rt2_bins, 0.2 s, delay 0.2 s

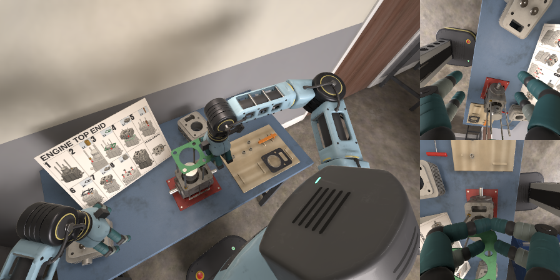R 390 -95 269, -1 -2 -100, -100 9 0, 0, tips 19 -4 108, 19 6 108, -19 13 109, -19 -15 109. L 363 274 282, 3 -20 -98, 99 14 0, 82, tips 19 49 131, 19 -49 131, -19 -49 131, -19 49 131. Base. Camera 135 154 923, 41 -35 -84, -58 -81 6

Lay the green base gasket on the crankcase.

0 128 128 128 128 128 128 255 128 128 128 128 128 128 128 128 128 128 128 128 128 128 128 128 128 128 67 128 128 128 128 128 128 128 128 128 128 128 128 128 128 128
